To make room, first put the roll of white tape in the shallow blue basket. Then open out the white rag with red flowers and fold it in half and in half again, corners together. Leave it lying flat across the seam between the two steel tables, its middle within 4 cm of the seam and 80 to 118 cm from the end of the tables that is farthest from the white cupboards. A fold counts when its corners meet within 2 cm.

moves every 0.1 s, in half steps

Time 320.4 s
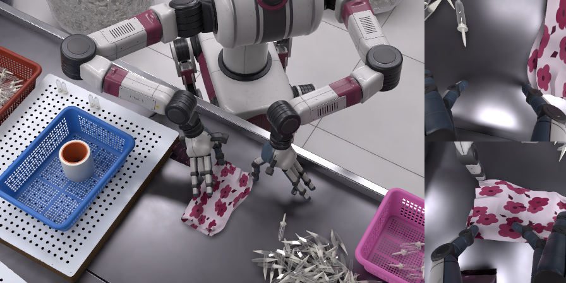C554 R500901513541586470468483407060t500460645i523603629m500538647r477602629e405840565 L541902504496597474410508543099t500559645i523397629m500442647r477399631e612841558

L485506507
L485506507
L487504507
Lt500502501
Lt500503501
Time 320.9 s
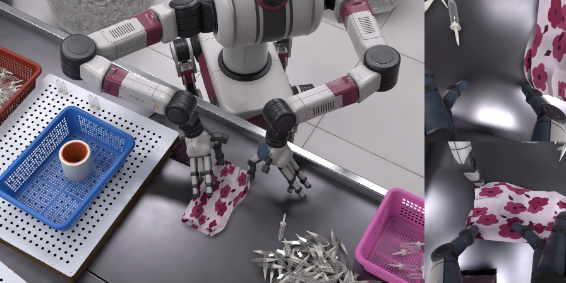C554 R500901513541586470468483407060t500460645i523603629m500538647r477602629e405840565 L538902505496597474410508543098t500558645i523397629m500442647r477399630e611841557

hold
L498506500t500503500
Rt500496501
Rt500497500 Lt500503499
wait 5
L500504498
L500498498
L502488498
Rt500497501 L505474497
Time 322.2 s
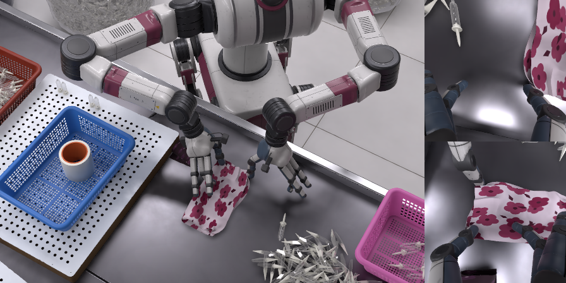C554 R500901513541586470468483407060t500460645i523603629m500538647r477602629e405840565 L539900505497597474410509543101t500561645i523397629m500442647r477399630e610840557

L511464496t500499500
L519460494
L529460492e518486506
L531468491t500499500
L527478490
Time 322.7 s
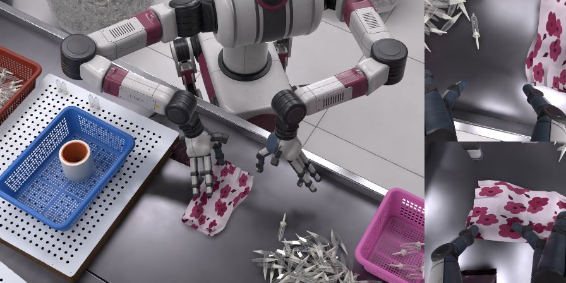C554 R500901513541586470468482407060t500460645i523603629m500538647r477602629e405840565 L545890503497596474410509543100t500560645i523397629m500442647r477399630e614836559

L515490493
L507498496
hold
hold
hold
L494522499
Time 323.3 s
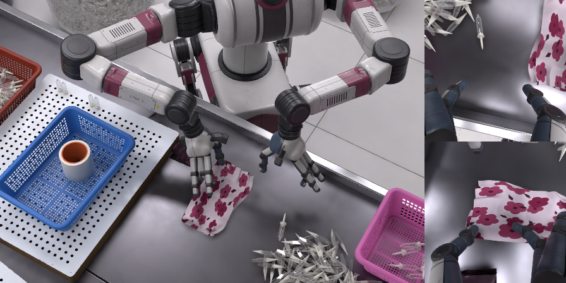C554 R500901513541586470468483407060t500460645i523603629m500538647r477602629e405840565 L546889503497597474410509543100t500560645i523397629m500442647r477399630e616836559

L490544500
L490552500
L492546500
L492534502
L491522504
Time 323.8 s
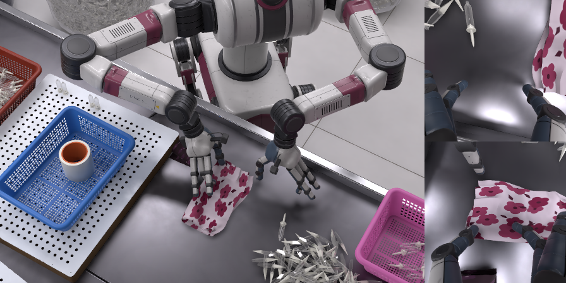C554 R500901513541586470468483407060t500460645i523603629m500538647r477602629e405840565 L544900503497597474410509543100t500560645i523397629m500442647r477399630e614841558

Rt500498500 L489510504
L487504505
L485498505
L485496507
L485494505
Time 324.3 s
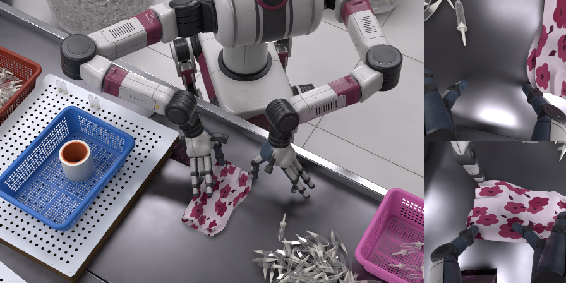C554 R500901513541586470468483407060t500460645i523603629m500538647r477602629e405840565 L540901504497597474410509543100t500560645i523397629m500442647r477399630e612841558

L487494505
L487496505
L489500504
L488502502
L490504502
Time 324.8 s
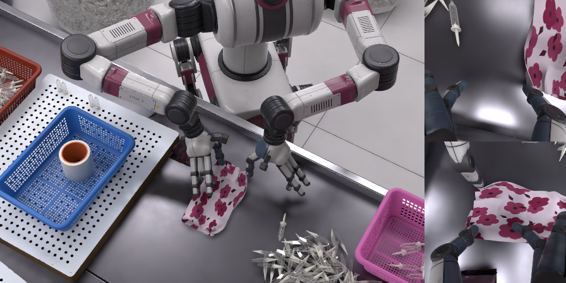C554 R500901513541586470468483407060t500461645i523603629m500538647r477602629e405840565 L537900506497597474410509543100t500560645i523397629m500442647r477399630e609840557

L495506503
L496506501
hold
hold
L500502500
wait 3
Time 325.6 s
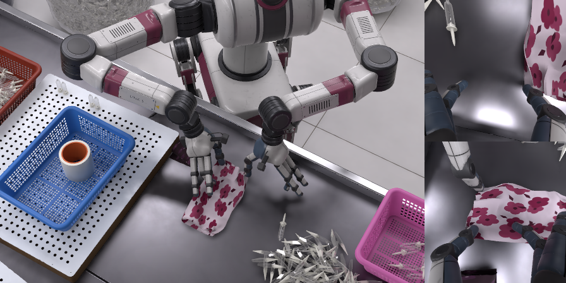C554 R500901513541586470468483407060t500461645i523603629m500538647r477602629e405840565 L536901506497597474410509543100t500560645i523397629m500442647r477399630e609841557

L502490500
L504478497
L507464496
L515460495
Rt500498501 L529460490
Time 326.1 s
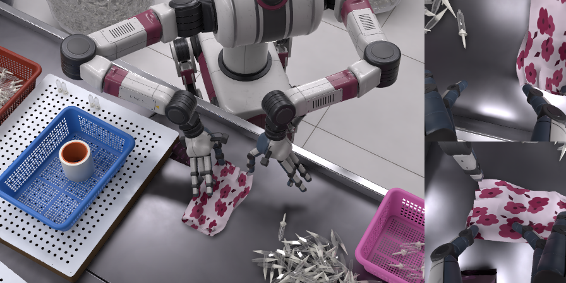C554 R500901513541586470468483407060t500461645i523603629m500538647r477602629e405840565 L539893505497596474410509543100t500560645i523397629m500442647r477399631e610837558

L541464483
L549466481
L548468484
L530478489
hold
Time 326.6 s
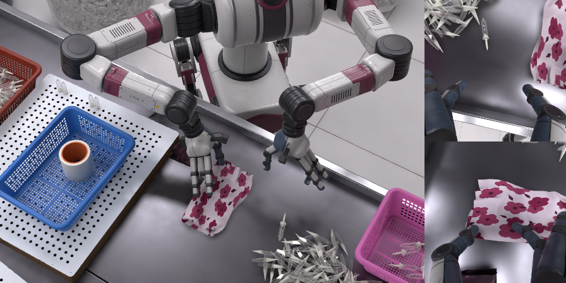C554 R500901513541586470468483407060t500461645i523603629m500538647r477602629e405840565 L549886502497596474410509543100t500560645i523397629m500442647r477399630e617833560

hold
hold
L472522512
Rt500497500 L443540522
L429550529
L434546528e456526487
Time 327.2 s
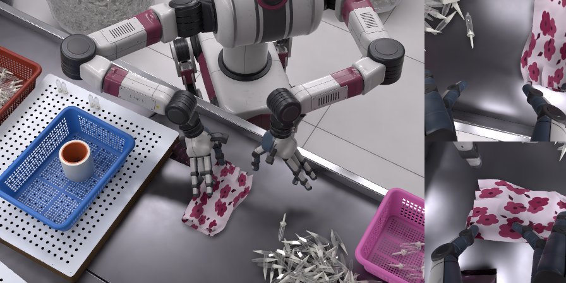C554 R500901513541586470468483407060t500461645i523603629m500538647r477602629e405840565 L539892506497597474410509543100t500560645i523397629m500442647r477399630e611836558

L453542520
L474536512
L491528506
L495520503
L498514500
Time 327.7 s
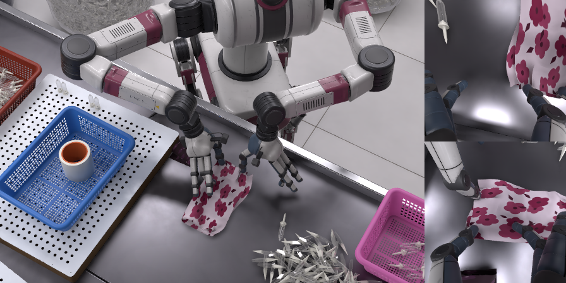C554 R500901513541586470468483407060t500460645i523603629m500538647r477602629e405840565 L532901509497597474410509543100t500560645i523397629m500442647r477399630e606841557

L500508498
L504504497
L505502495
L507502494
L507502494
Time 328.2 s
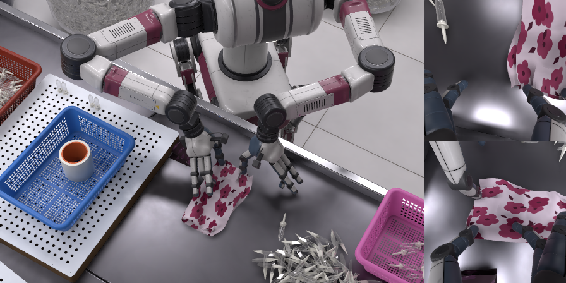C554 R500901513541586470468483407060t500460645i523603629m500538647r477602629e405840565 L533901508497597474410509543100t500560645i523397629m500442647r477399630e607841557

L509502494
Rt500498501 L509502492t500499501
L507502492
L505502495t500498501
hold
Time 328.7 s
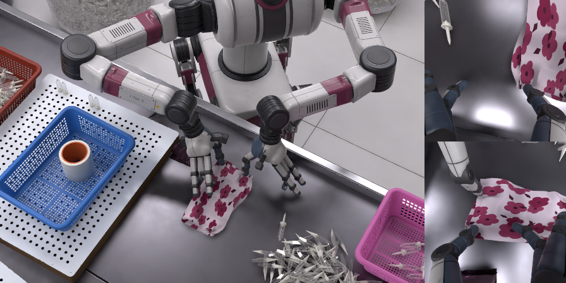C554 R500901513541586470468483407060t500461645i523603629m500538647r477602629e405840565 L535901507497597474410508543101t500561645i523397629m500442647r477399630e608841557

Lt500497500
hold
Lt500497500
Lt500497500
hold
Rt500497500 L502502498
L504502497
hold
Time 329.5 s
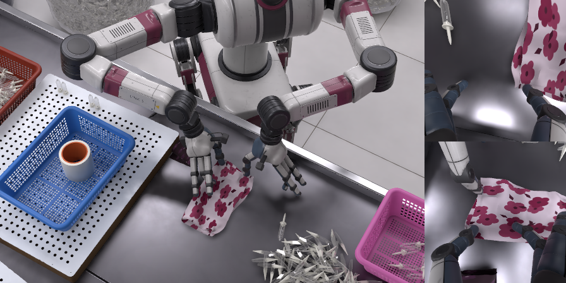C554 R500901513541586470468483407060t500461645i523603629m500538647r477602629e405840565 L535902507497597474410508543100t500560645i523397629m500442647r477399630e608841557

L504502497
hold
Lt500497501
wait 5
L502500498
L502492498
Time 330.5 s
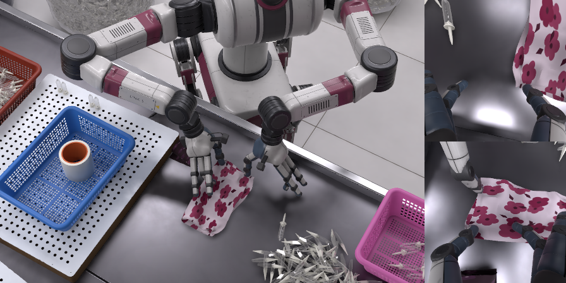C554 R500901513541586470468483407060t500461645i523603629m500538647r477602629e405840565 L536901507497597474410508543099t500559645i523397629m500442647r477399630e609841557

L500484498
L498478500t500499500
L500474500t500501500
L509466502t500502500
L515454505
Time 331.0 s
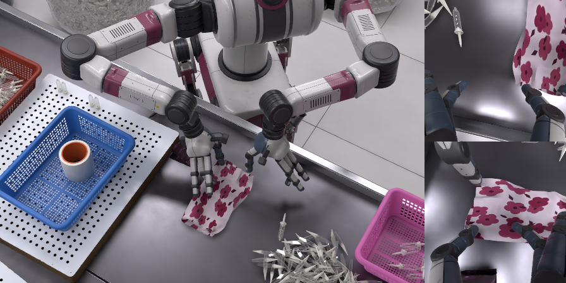C554 R500901513541586470468483407060t500460645i523603629m500538647r477602629e405840565 L537894507497596474410509543098t500559645i523397629m500442647r477399630e609838557

L524442507
L528438508
L533434509
Rt500498501 L531438510
L520460506
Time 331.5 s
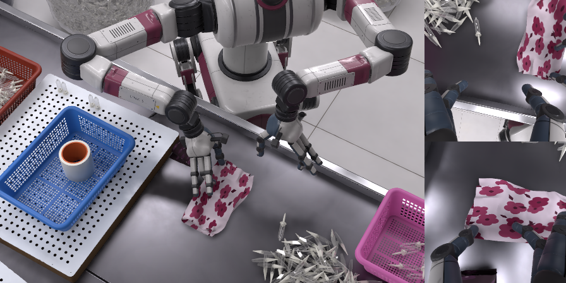C554 R500901513541586470468483407060t500460645i523603629m500538647r477602629e405840565 L544877509497596474410509543099t500559646i523397629m500442647r477399630e616829561

hold
hold
hold
hold
R500494498
R500482498
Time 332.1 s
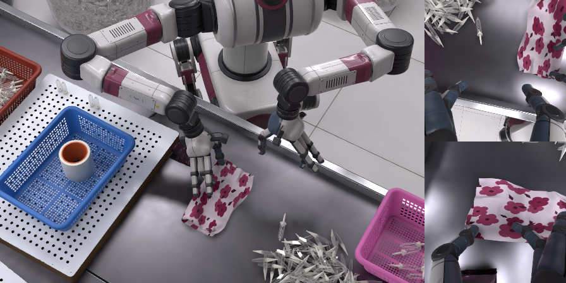C554 R500901513541586470468483407061t500460645i523603629m500538647r477602629e405840565 L545877509497597474410509543099t500559646i523397629m500442647r477399630e617828561

R499474496t500499500
R499472496500502502500t500496500m500505500
R499478488505510505500t500488500m500513500
R499484478512516508500t500484500m500517500
R498490472517522511500t500487499
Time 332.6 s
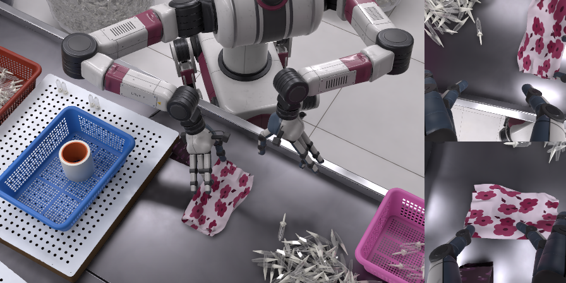C554 R499895511536589471463485408081t500451646i523603629m500549647r477602629e407836563 L545877509497597474410509543099t500559646i523397629m500442647r477399630e617828561

R497494468517524513500
R496494464517526513500
R496494464519526512500
R496494464519526512500
R498496464519526514500
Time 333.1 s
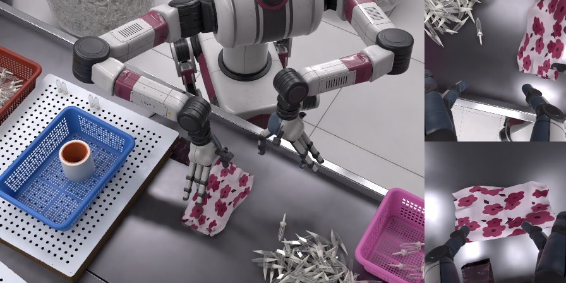C554 R498893502520596480444495418094t500443645i523603629m500556647r477602629e418829553 L545877509497597474410509543099t500559646i523397629m500442647r477399630e617828561

R498496464517526515500e549486461
R499496465517524513500
R497498478510516508500
hold
hold
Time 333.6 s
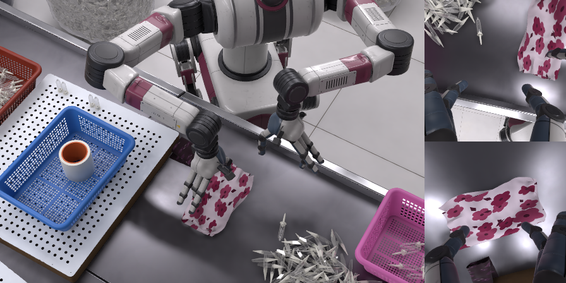C554 R497892495509599489431499428095t500443645i523603629m500556647r477602629e426826546 L545877509497597474410509543099t500559646i523397629m500442647r477399630e617828561

hold
hold
hold
hold
R500500502
hold
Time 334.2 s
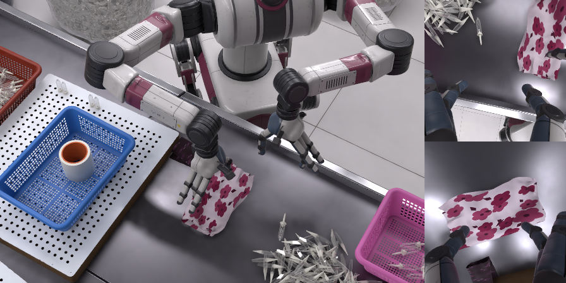C554 R497892496509599489431498428095t500443645i523603629m500556647r477602629e426826546 L545877509497597474410509543099t500559646i523397629m500442647r477399630e617828561

hold
hold
R501516484500490500500
R504534471500480500500
R506542468502480500500
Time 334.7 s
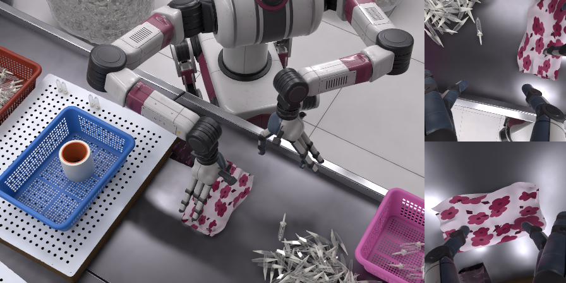C554 R498897492510599490438499422095t500443645i523603629m500556647r477602629e428828545 L545877509497597474410509543099t500559646i523397629m500442647r477399630e617828561

R505538476500486500500
R501534487498492500500
R501530496
R500520500
R497508496
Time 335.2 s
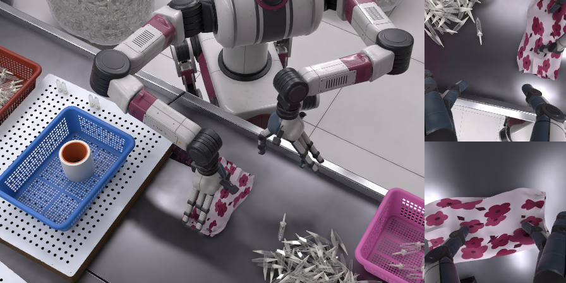C554 R498903490511599490442499419096t500443645i523603629m500556647r477602629e430830543 L545877510497596474410509543099t500559646i523397629m500442647r477399630e617828561

R483510479500508498500m500499500
R467508460497514496500
R459508449495518497500t500502501e489516504
R456508448495518497500
R456508448495518497500t500503501
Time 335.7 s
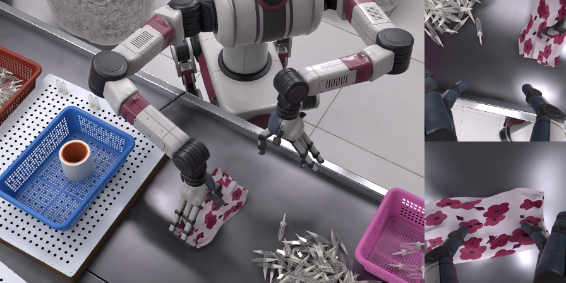C554 R490903479513598487432499426097t500440645i523603629m500555647r477602629e429832543 L545877510497597474410509543099t500559646i523397629m500442647r477399630e617828561

R456510448495518497500m500501500
R458510447495518497500t500504501
R458508447495520497500t500505501
R456508446493520497500
R456510446493520497500t500505501m500501500
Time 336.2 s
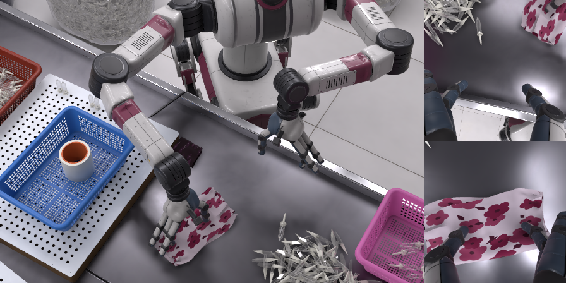C554 R480903465514597480421499439096t500441645i523603629m500555646r477602629e429834543 L545877510497597474410509543099t500559646i523397629m500442647r477399630e617828561

R456510448491520496500
R456510448489522496500t500505501e498516498
R456510448489522498500
R456510448489522498500
R458510447489522498500m500501500 L500500498
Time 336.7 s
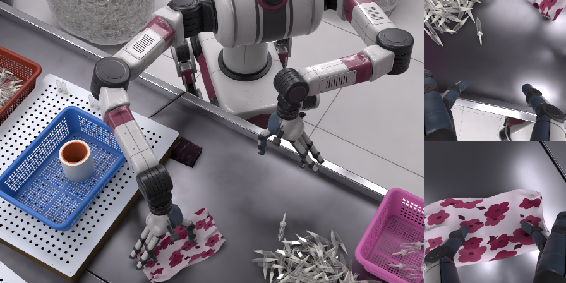C554 R469903452514594470411499454096t500442645i523603629m500555646r477602629e429837542 L545877510497597474410509543099t500559646i523397629m500442647r477399630e617828561

R456510448489522498500t500506500
R458510446489522498500
R458510447489522498500
R458510447487522499500t500504501
R458510447487522499500
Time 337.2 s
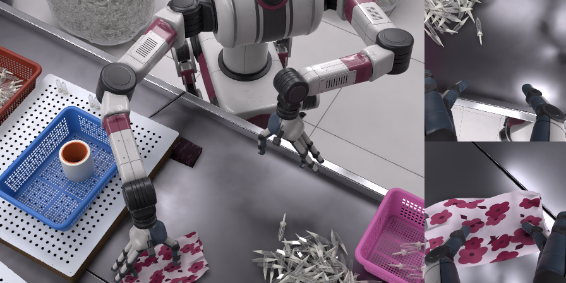C554 R459903439512591460404500471094t500444645i523603629m500556646r477602629e433839539 L545877510497596474410509543099t500559646i523397629m500442647r477399630e617828561

R458510447488520501500t500502501
R458510447486520501500
R458510446486520501500m500500501
R458510447486522501500
R460510445486522501500m500499501
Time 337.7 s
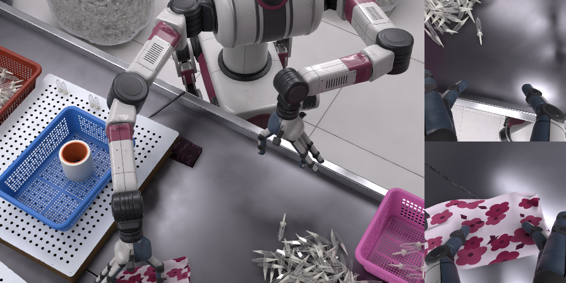C554 R449903425505585448401499489095t500444645i523603629m500556647r477602629e441843535 L545877510497596474410509543099t500559646i523397629m500442647r477399630e617828561

R461510449488520501500t500502500m500499500
R475510467492512502500
R489508486m500499500
R497494496t500501500
R500480500
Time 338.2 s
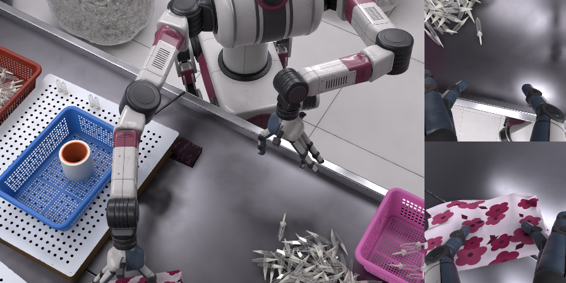C554 R444902420502583444400499496093t500444645i523603629m500555647r477602629e449847531 L545877509497597474410509543099t500559646i523397629m500442647r477399630e617828561

R500468502
R501462504t500499500
R500464502
R500470502t500498500
R500480500
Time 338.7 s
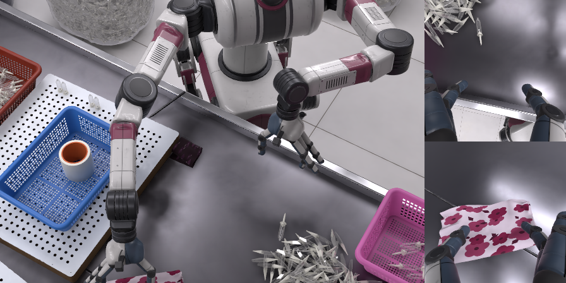C554 R444893420501583444400498496094t500444645i523603629m500555647r477602629e447842532 L545877509497597474410509543099t500559646i523397629m500442647r477399630e617828561

R500492502t500499500
hold
hold
hold
R510472516t500491500m500509500e466482515
R522444534t500483500m500517500
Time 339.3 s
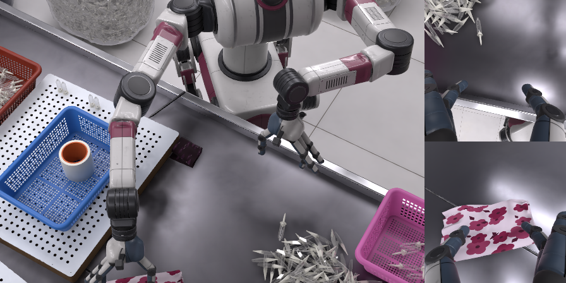C554 R445891421501583444400498496098t500442645i523603629m500557647r477602629e444840534 L545877509497597474410509543099t500559646i523397629m500442647r477399630e617828561

R527428550502498500500t500483500m500517500
R531438559506496501500
R534446566510492500500
R536448574513488501500
R539446578515488501500
